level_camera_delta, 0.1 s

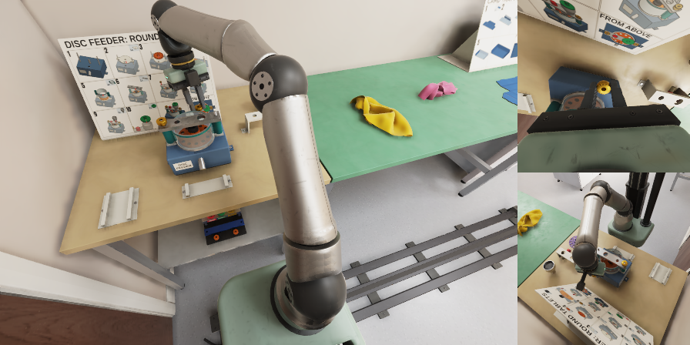R -195 374 561, 10 99 -12, 78 0 62, 24. Base. Camera 485, 0 79 62, 100 0 0

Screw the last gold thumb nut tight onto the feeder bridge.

R507479496500453500476 B500500500
